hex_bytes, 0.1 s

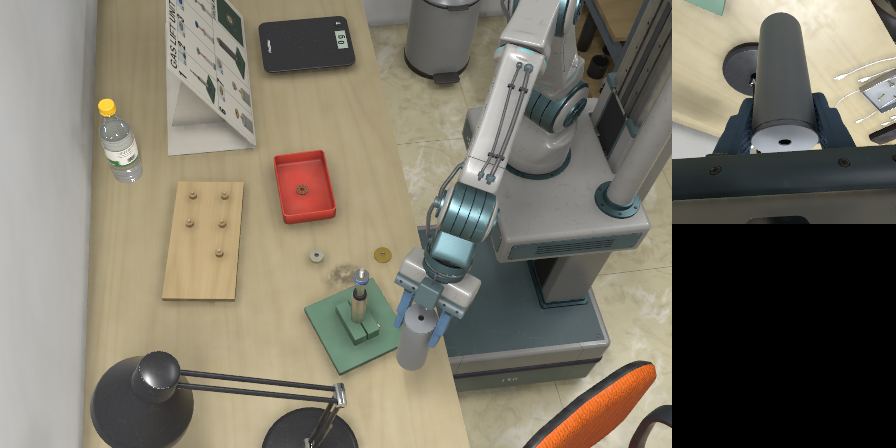R 147 1073 519, -22 91 -34, 85 1 -53, 49. Camera 1341, 2 83 55, 100 -2 0

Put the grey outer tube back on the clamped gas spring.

7DA7617128337FA862A64
